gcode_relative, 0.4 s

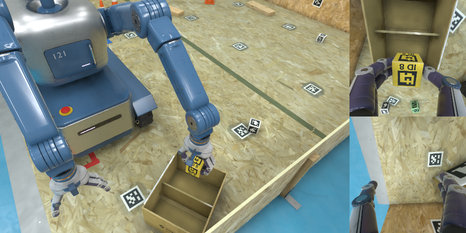R 558 -161 230, 0 0 -100, 0 100 0, 126, tips 0 -75 146, 12 74 147, -12 74 147. L 647 197 205, 0 0 -100, -88 -47 0, 45, tips 0 31 145, 12 -32 146, -12 -32 146. Camera 946 -107 881, -56 40 -72, 57 82 1

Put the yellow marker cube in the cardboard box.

T2 G91 G1 X1.0 Y-0.6 Z-27.6 A0.0 B0.0 C0.0 S30.5
